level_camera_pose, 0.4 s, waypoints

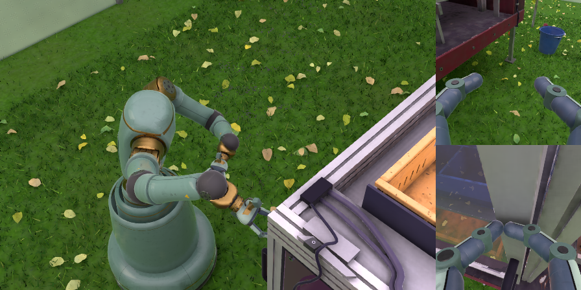R 60 908 570, 77 50 -40, -46 0 -89, 0, tips 0 -9 96, 0 2 94. L -113 1242 968, -37 17 -91, -92 0 38, 35, tips 0 23 96, 0 -23 97. Camera 1980, -5 73 68, 100 7 0
R515727393577550460454500411000t500500500i500500500 L472811492463517409408500538035t500500500i500500500

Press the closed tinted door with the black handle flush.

R508728396577550460454500411040t500489500i500541503 L472811492463517409408500538083t500524501i500473500
